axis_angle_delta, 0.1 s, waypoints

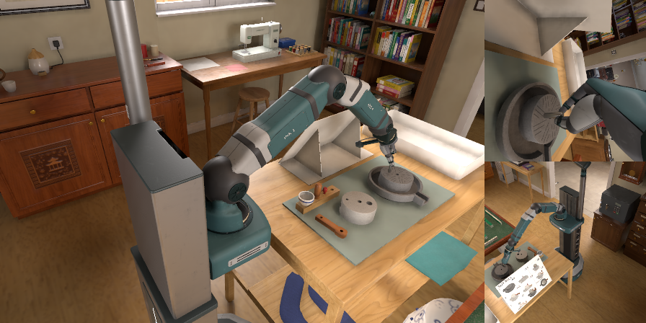R 795 8 917, 23 -38 -89, 85 53 0, 1, tips 15 35 124, 17 57 125, 7 45 63. Base. Camera -245 -521 1593, 47 69 -56, 83 -55 1

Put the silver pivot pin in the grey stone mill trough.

position: 3.3 -1.5 -0.6; rotation: -0.49 -0.78 -0.38 0.8; gripper: 0.0; thumb: 0.1 1.1 -0.3; index: 0.2 -1.0 -0.4; middle: 0.0 0.0 0.0
base: 0.0 0.0 0.0
